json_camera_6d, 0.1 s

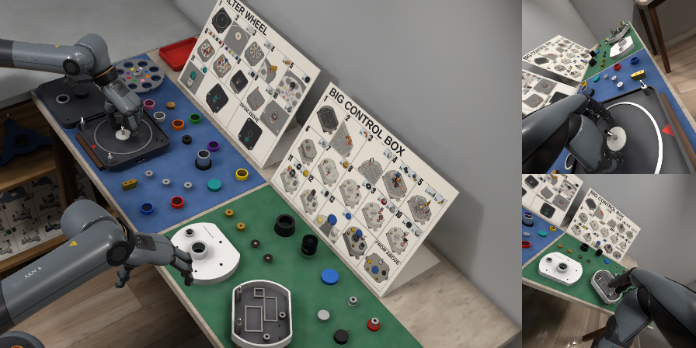R -203 188 1348, -8 70 71, 93 -20 30, 96, tips 17 -13 122, 29 106 123, 6 107 125, -18 107 121. L -355 -116 1873, -8 70 71, -87 -40 30, 30, tips 17 -14 123, 26 -78 125, 6 -44 74, -13 -40 66. Base. Camera 2180, 8 -70 -71
{"right": {"position": [-0.203, 0.188, 1.348], "rotation": [-0.347, -0.689, 0.637, 0.934, -0.196, 0.298], "gripper": 0.096, "thumb": [0.017, -0.013, 0.122], "index": [0.029, 0.106, 0.123], "middle": [0.006, 0.107, 0.125], "ring": [-0.018, 0.107, 0.121]}, "left": {"position": [-0.355, -0.116, 1.873], "rotation": [-0.494, 0.590, -0.639, -0.866, -0.402, 0.299], "gripper": 0.030, "thumb": [0.017, -0.014, 0.123], "index": [0.026, -0.078, 0.125], "middle": [0.006, -0.044, 0.074], "ring": [-0.013, -0.040, 0.066]}, "base": [0.000, 0.000, 0.000]}

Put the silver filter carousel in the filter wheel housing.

{"right": {"position": [-0.203, 0.188, 1.348], "rotation": [-0.347, -0.689, 0.636, 0.934, -0.196, 0.298], "gripper": 0.096, "thumb": [0.017, -0.013, 0.122], "index": [0.029, 0.106, 0.124], "middle": [0.006, 0.107, 0.125], "ring": [-0.018, 0.107, 0.121]}, "left": {"position": [-0.355, -0.117, 1.872], "rotation": [-0.494, 0.590, -0.639, -0.866, -0.402, 0.299], "gripper": 0.031, "thumb": [0.017, -0.014, 0.123], "index": [0.026, -0.078, 0.125], "middle": [0.006, -0.044, 0.075], "ring": [-0.013, -0.041, 0.066]}, "base": [0.000, 0.000, 0.000]}
